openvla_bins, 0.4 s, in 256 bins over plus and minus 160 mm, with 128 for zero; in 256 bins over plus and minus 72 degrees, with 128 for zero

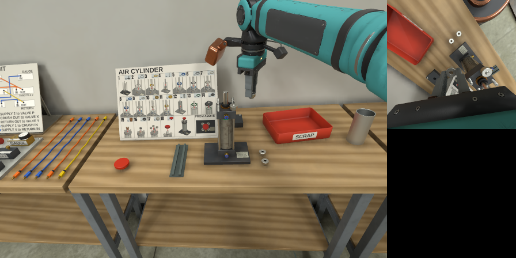R 183 -120 706, 8 83 55, -55 50 -67, 22. Base. Camera 539, -9 -83 -56

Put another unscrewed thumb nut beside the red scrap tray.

152 156 149 130 152 145 0 128 128 128
